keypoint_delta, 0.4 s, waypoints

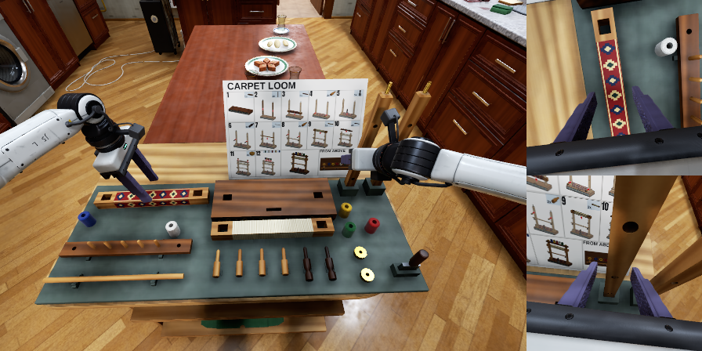R 258 477 476, 0 71 71, 100 0 -1, 60. L -317 535 425, 17 99 1, 5 1 -100, 64. Base. Head 0 49. Camera 613, 0 75 66, 100 0 0

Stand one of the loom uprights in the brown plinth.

R500500505540499500460499501 L499499501501499498501500498 B500500500
